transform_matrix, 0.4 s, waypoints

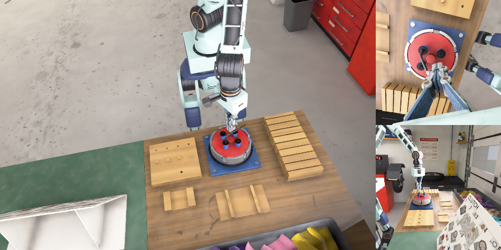R 439 -1 136, 0 0 -100, -89 -46 0, 0. Base. Camera 1024 -134 903, -63 -2 -77, 13 98 -13
matrix: 0.464 -0.886 0.000 0.439 -0.886 -0.464 0.002 -0.001 -0.001 -0.001 -1.000 0.136; gripper: 0.000
base: 0.000 0.000 0.000

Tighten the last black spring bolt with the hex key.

matrix: 0.583 -0.812 -0.001 0.499 -0.812 -0.583 0.001 0.010 -0.001 0.000 -1.000 0.136
